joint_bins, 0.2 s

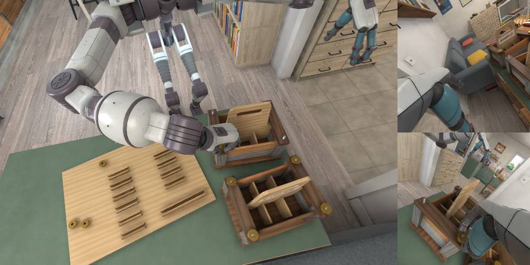R joints 123 32 -80 78 114 -72 -49, 826 -23 909, -1 1 -100, -5 100 1, 11, tips 11 42 151, 35 76 154, 8 70 151. L joints 83 72 -13 110 72 -93 24, 680 498 1045, 0 0 -100, -100 -1 0, 119, tips 21 14 152, 30 -130 154, 6 -130 154. Torso joints 280. Camera 1088 -155 1523, -49 11 -86, 34 94 -7

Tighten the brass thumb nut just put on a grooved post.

135 140 115 152 102 162 196 0 129 125 130 129 128 128 128 132 130 127 129 129 128 128 129 128 255 128 128 128 128 128 128 128 128 128 128
